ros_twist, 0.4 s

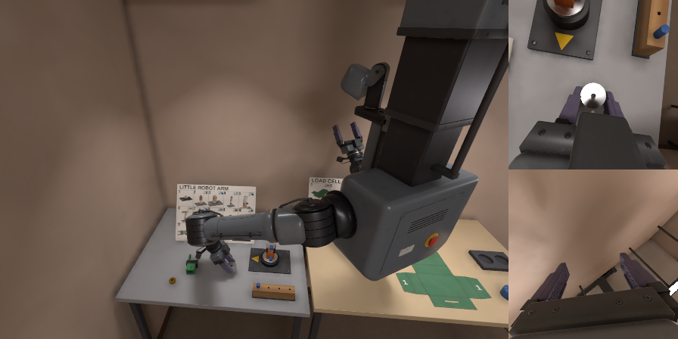R 502 -248 600, 68 0 73, 0 100 0, 94. L 416 362 42, -24 -43 -87, -87 49 0, 43. Base. Camera -361 591 1017, 79 -35 -50, -40 -92 1

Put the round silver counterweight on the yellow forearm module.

right_twist: {linear: {x: 0.000, y: 0.000, z: 0.000}, angular: {x: 0.00, y: 0.00, z: 0.00}}
right_gripper: {position: 0.094}
left_twist: {linear: {x: -0.053, y: -0.052, z: 0.215}, angular: {x: 0.02, y: -0.01, z: 0.34}}
left_gripper: {position: 0.034}
cmd_vel: {linear: {x: 0.000, y: 0.000}, angular: {z: 0.000}}
